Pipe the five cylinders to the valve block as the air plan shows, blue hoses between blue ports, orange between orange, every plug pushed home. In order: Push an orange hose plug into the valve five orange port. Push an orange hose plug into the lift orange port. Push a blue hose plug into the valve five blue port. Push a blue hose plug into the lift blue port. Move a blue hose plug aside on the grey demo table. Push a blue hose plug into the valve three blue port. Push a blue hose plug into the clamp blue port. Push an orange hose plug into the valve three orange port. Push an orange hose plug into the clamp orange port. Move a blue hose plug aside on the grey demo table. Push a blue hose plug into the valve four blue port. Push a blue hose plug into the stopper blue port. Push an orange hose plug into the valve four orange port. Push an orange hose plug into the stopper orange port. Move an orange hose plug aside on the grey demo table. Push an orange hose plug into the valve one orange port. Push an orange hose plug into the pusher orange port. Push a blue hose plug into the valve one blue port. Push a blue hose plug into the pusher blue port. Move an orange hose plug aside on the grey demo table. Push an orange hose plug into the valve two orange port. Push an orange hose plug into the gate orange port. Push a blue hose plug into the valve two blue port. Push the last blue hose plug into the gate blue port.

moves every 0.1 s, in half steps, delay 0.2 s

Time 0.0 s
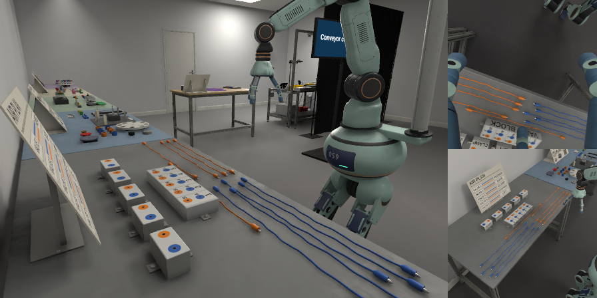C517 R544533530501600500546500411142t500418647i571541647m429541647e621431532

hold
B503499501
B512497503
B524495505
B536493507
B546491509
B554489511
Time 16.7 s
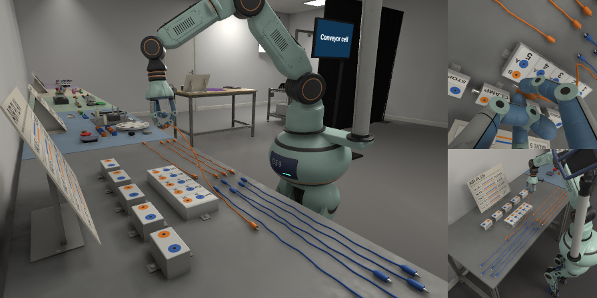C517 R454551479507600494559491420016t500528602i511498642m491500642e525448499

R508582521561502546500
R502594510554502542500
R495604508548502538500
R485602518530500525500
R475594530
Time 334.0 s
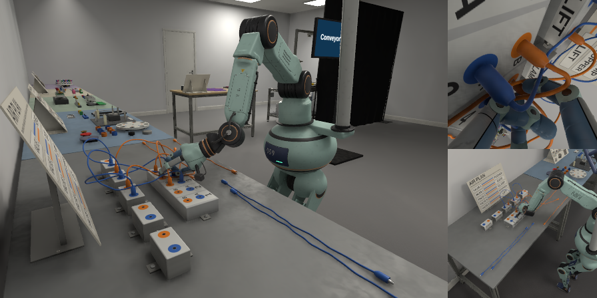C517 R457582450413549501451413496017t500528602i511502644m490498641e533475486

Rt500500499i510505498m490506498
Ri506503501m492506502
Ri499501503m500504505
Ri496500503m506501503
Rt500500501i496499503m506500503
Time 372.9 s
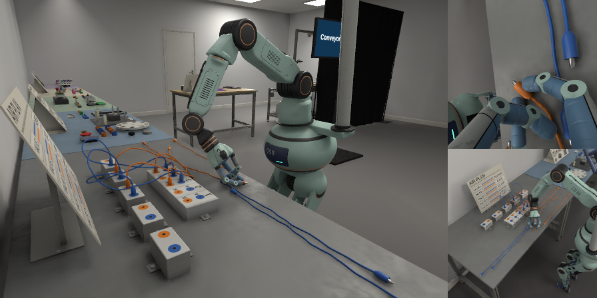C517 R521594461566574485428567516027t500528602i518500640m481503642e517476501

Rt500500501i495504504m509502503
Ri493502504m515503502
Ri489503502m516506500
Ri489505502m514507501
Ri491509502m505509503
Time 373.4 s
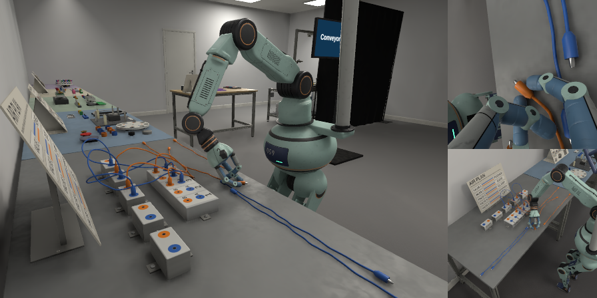C517 R521594461566574485428567516023t500528603i517504645m489505644e517475502

Ri493512501m498510504
Ri494514498m490511503
R502506499i498516497m490509500
R500496500i502518498m490505499
R501486502i504515497m489504498
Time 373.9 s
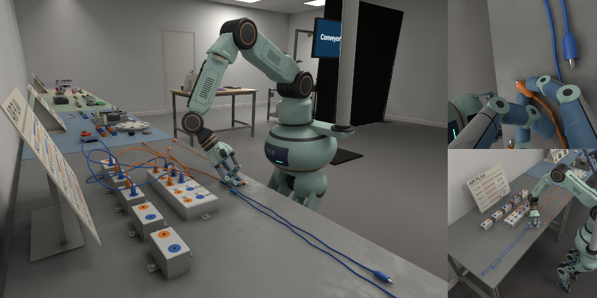C517 R521593461566574485428567516022t500528603i514506646m489507646e517475502

R501488502i509507500m491500500
Ri510494502m500497501
Ri502489503m505498502
Ri496491502m507498501
Ri493495501m505499501
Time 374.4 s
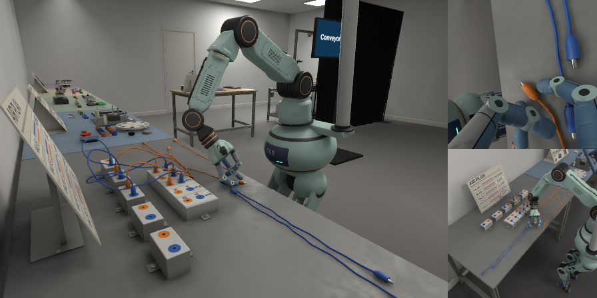C517 R521591461565574485428567516037t500528603i522516645m478510645e518473502

Ri497499501
Ri497499500
Rm501500500
hold
hold
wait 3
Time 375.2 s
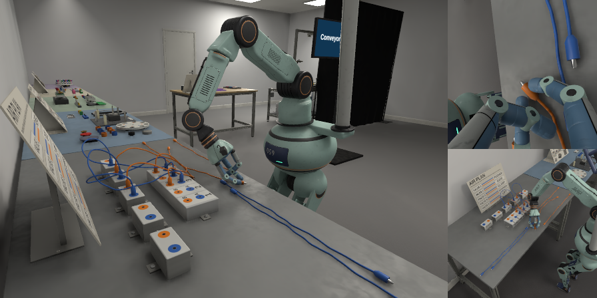C517 R521591461566574485428567516026t500528603i515509647m485508647e518473502

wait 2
R498506501
R499512503
R499516503
R498514501
R500510500m500502501
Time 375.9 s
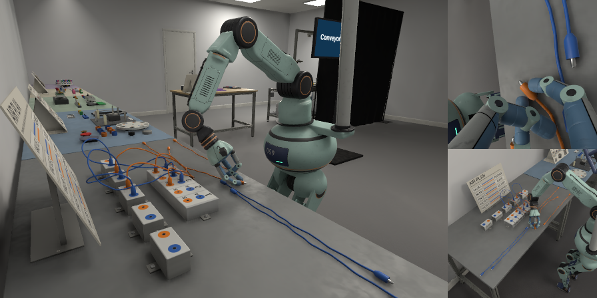C517 R521592461566574485428567516026t500528603i515509647m485508647e517474502

R502508499i501505502m500506502
Ri501509503m500510503
Ri502512504m499514504
Ri490503501m510504501
Ri478492487m522492487
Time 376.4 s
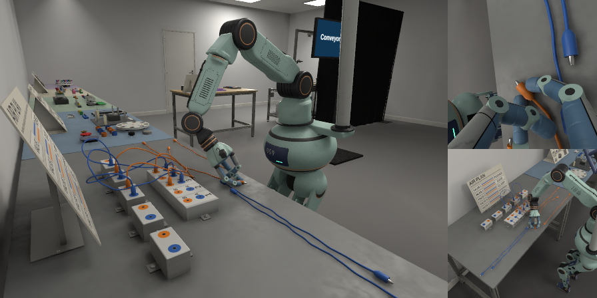C517 R520594462566574485428567516023t500528603i514505646m486505646e517475502

Ri480492487m520492487
Ri482496488m518496488
Ri484500491m517500491
Ri484501492
hold
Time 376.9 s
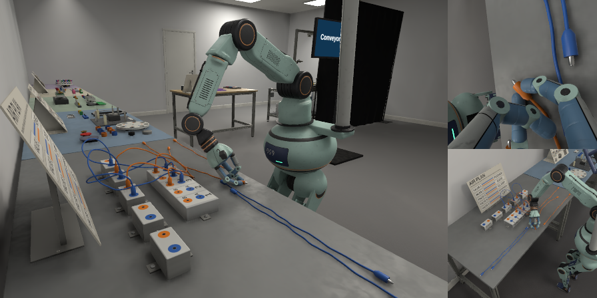C517 R520595461566574485428567516018t500528603i511500643m489500644e517476502

hold
hold
hold
hold
Rt500500499i480494487m519494488
Rm519494487
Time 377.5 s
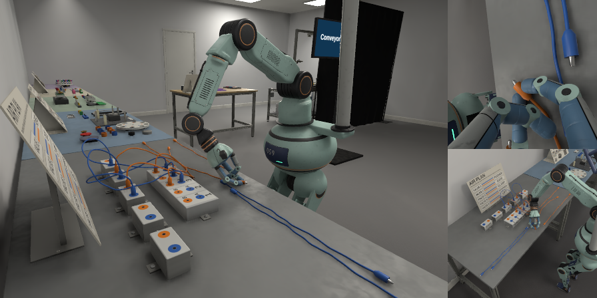C517 R521594461566574485428567516018t500528603i511501643m489501644e517476502

hold
Ri482498489m520497488
Rt500500501i482499490m519498489
Ri482500490
hold
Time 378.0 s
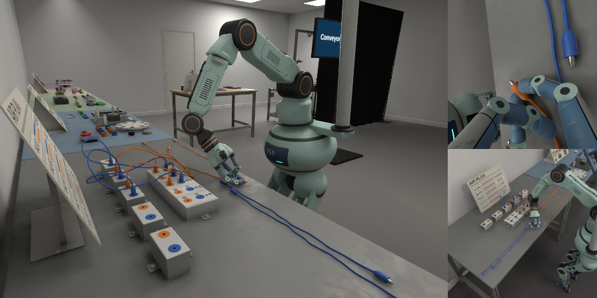C517 R520595461566574485428567516018t500528602i510497641m488498643e517476502

hold
hold
hold
R500472500
R497440499501500504500
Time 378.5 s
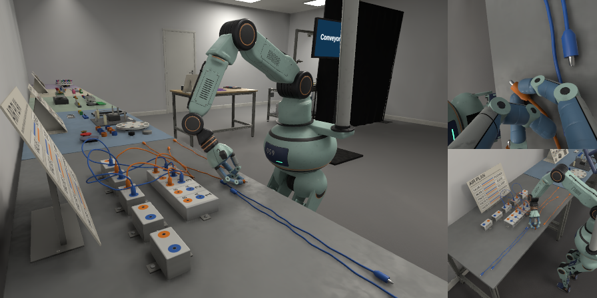C517 R520595461566574485428567516018t500528603i510497641m488499643e517476502

R493412498503498525500
R483398495505494547500
R456400491506494564500
R428412484507494572500
R409426478508492574500
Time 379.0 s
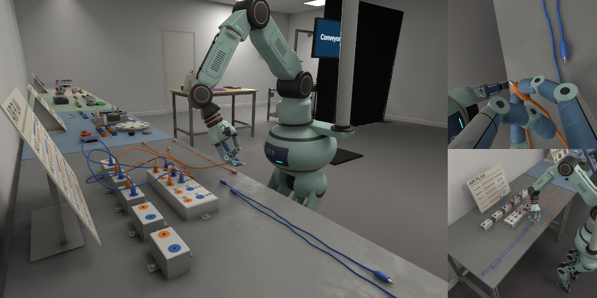C517 R517575461546588489413547516018t500528603i510497641m488499643e528458507

R402438476508492574500
R397446476509494576500
R396448477509494576500
R395452475507494576500
R393460475507492576500
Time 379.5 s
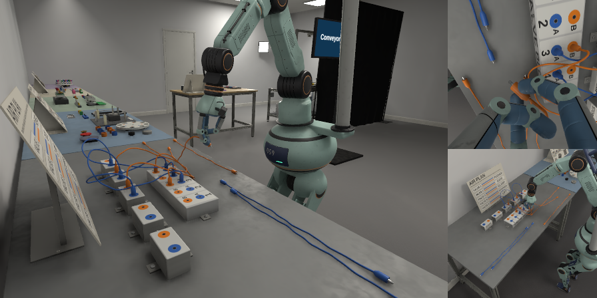C517 R489558457480598498403481512018t500528603i510497641m488499643e544444512

R396484478509492576500
R399510481507494572500
R425552483505494554500
R455588489503496531500
R478576497501498515500
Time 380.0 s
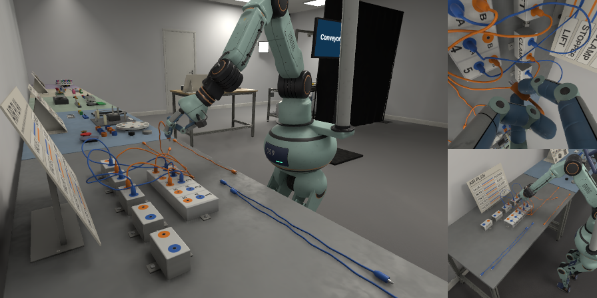C517 R460552452425566502434425503018t500528603i510497641m488499643e543449505

R492534501
R501508502499500503500
hold
R500502500501500502500
hold
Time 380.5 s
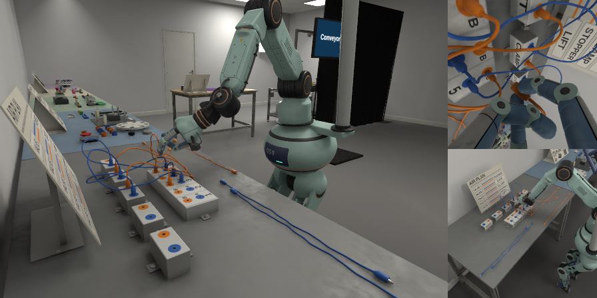C517 R456563452419559501441419502018t500528603i510497641m488499643e537459496

hold
R498536501
R497568499
R504566494
R515544488
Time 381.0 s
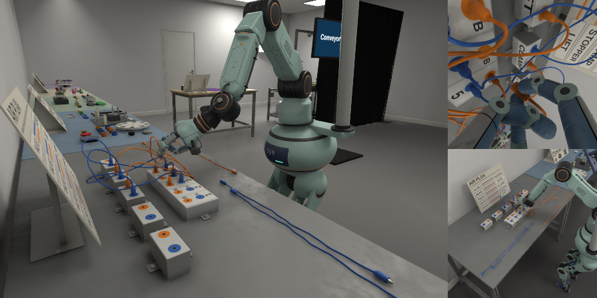C517 R456569452419558502442419502018t500528603i510497641m488499643e536461495

R514522493
R506506498
hold
hold
hold
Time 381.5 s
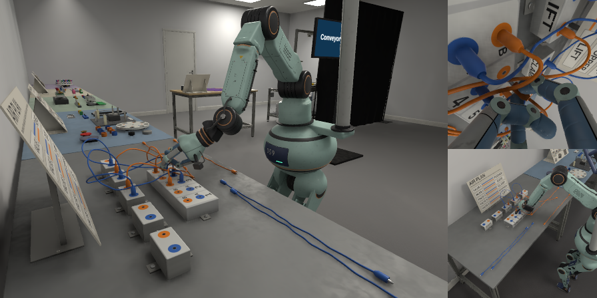C517 R458577450418558501442418502018t500528603i510497641m488499643e534468490

hold
R497510499
R495518498
R495514498
hold
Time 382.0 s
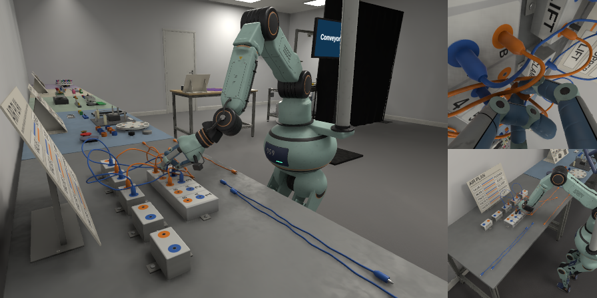C517 R457578450419558501442419502018t500528603i510497641m488499643e534469490

hold
hold
R500504500
R499508498
R500510500
R502508499
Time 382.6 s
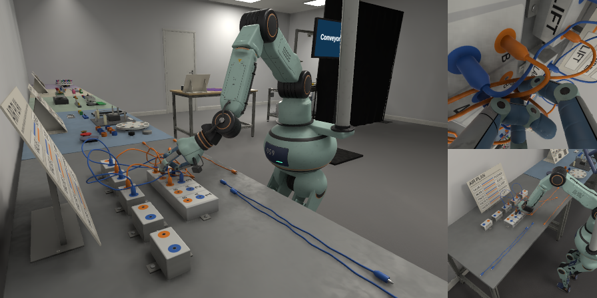C517 R457580449418558501442418502018t500528603i510497641m488499643e533470489

hold
R500502500
hold
hold
hold
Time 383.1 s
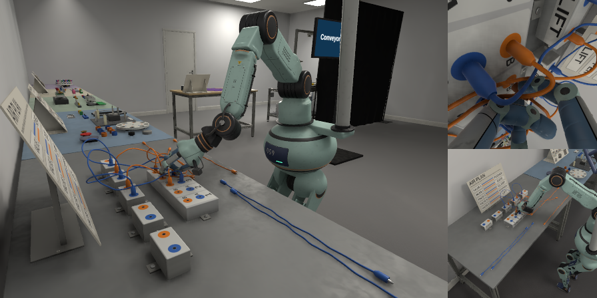C517 R457581449418558501442418501018t500528603i510497641m488499643e533472489

hold
R500504500
hold
R502504499
hold
hold
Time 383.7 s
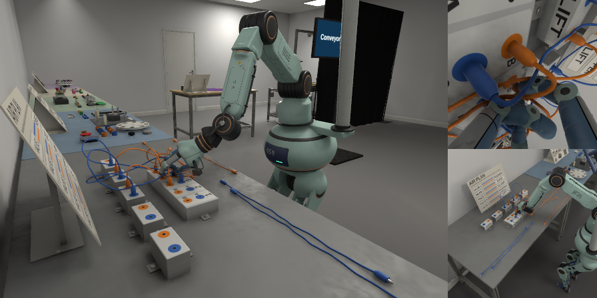C517 R457581449418558501442418502017t500528603i510498641m488500643e533472488

hold
R500506500
R500508500
hold
hold
hold
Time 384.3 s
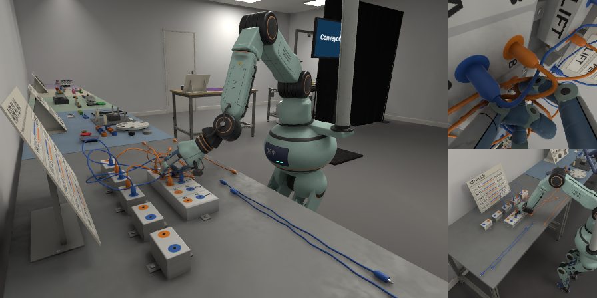C517 R457582449418558501442418502017t500528603i510499641m488501643e533472488

R500508500
R500510500
R502512499
R502514499
R500512500
hold
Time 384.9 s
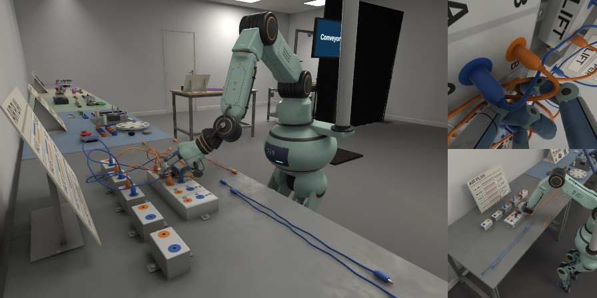C517 R457583449418558501442418502018t500528603i510500642m488503644e532473488

hold
R500512500
hold
hold
R498512501
hold
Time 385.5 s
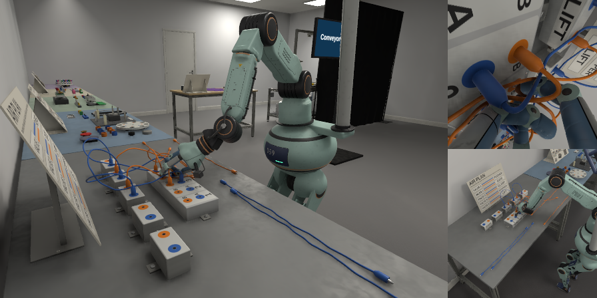C517 R458583449418557501443418502018t500528603i510501642m489504644e532473488

hold
R498504501
R496498501
R496498501
hold
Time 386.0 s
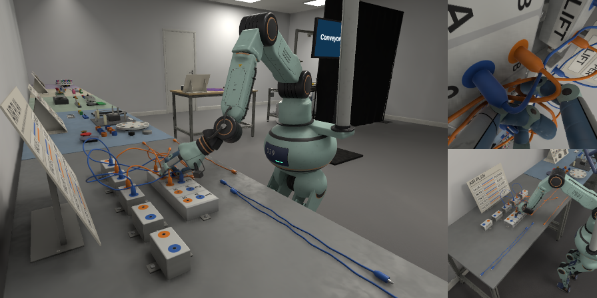C517 R457583449418558501442418502018t500528602i510500642m489504644e532473488

hold
hold
R502498499
R504496501
R504496501
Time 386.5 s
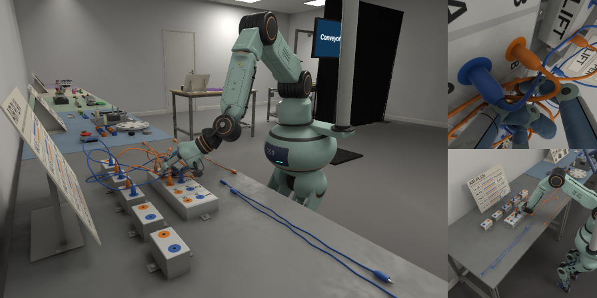C517 R457582449419558501442419502017t500528603i510499641m489502643e532472488

hold
hold
hold
hold
R498504501
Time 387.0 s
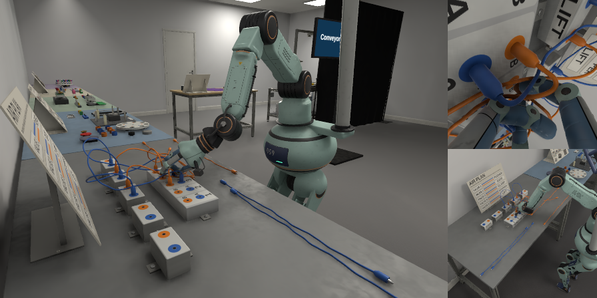C517 R458582449418558501442418502018t500528603i510499641m488502643e533472488

R496508501
R499512503
R501514502
R501516502
R501516502
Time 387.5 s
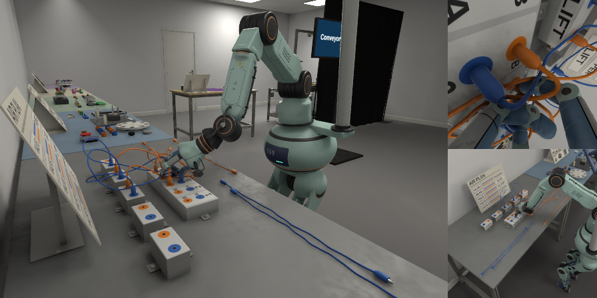C517 R457583449418558501442418502017t500528603i510500642m489503643e532472488

hold
hold
R498512501
hold
hold
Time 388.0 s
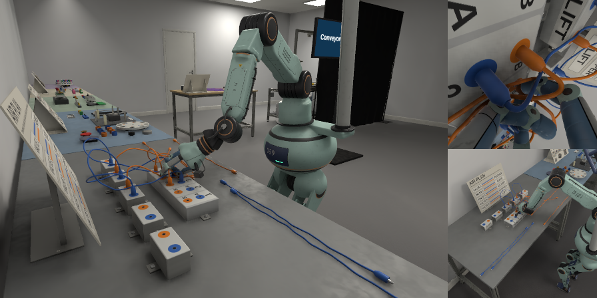C517 R458583449418557501443418502018t500528603i510501642m489504644e532473488

R498504501
R496498501
R496498501
hold
hold
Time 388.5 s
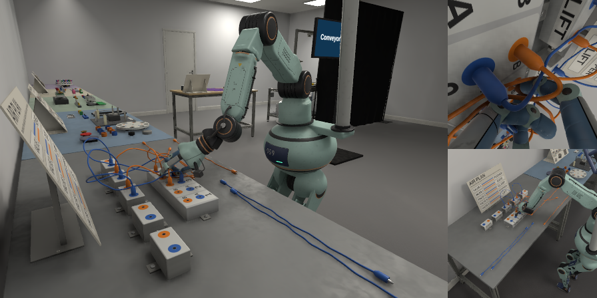C517 R457583449419558501442418502018t500528603i510500642m489503643e532473488

hold
Ri511506500m490506499
Ri510506499
Ri510506498m490506498
Ri507506502m494505501
Ri500504505m501502503
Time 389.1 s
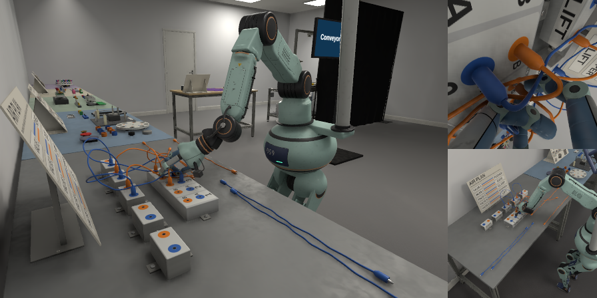C517 R457583450419558501442419501027t500528603i517503640m482506642e532473488

Rt500500499i494501503m506500503
Ri494500503m506499503
Ri496500502m504499502
Ri499501502
hold
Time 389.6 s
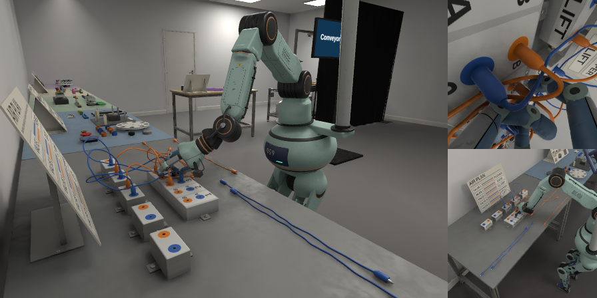C517 R457583450418558501442418502027t500528602i516508645m484509646e532473488

Rt500500501
hold
R500498500
R503488501
R505480502
R505484502
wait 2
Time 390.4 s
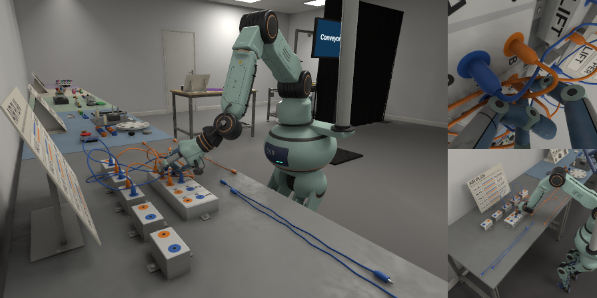C517 R458580450418558501442418502027t500529602i515508646m485509646e533471489

hold
hold
hold
Ri490495499m508495500
Ri480489487m520489487
Ri480489487m520489487
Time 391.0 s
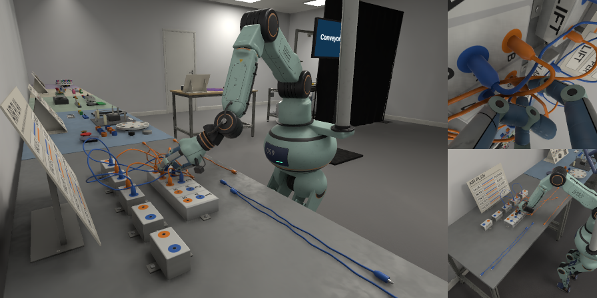C517 R458580450418558501442418501026t500528603i515508646m485508646e533470489

Ri481490486m520490486
Ri479493485m521493485
Ri478495485m522495485
hold
Rt500500499i479496486m522496486
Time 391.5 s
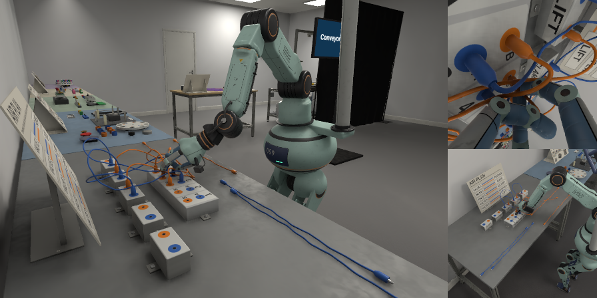C517 R458579450418558501442418502015t500528603i508501642m491501643e533470489

hold
hold
R497504499
R493504498
R493504498
R497506499
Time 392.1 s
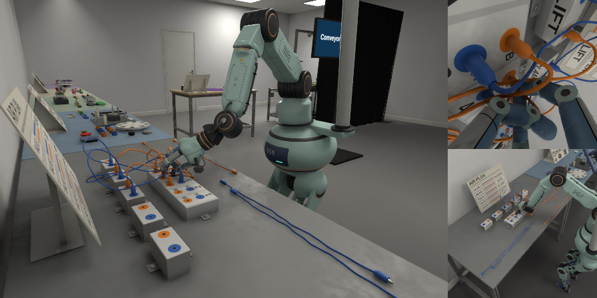C517 R458579450418558501442418502015t500528602i508501642m491501643e533470489

R500514500
R502522499
R503526501
R503530501
R500528500
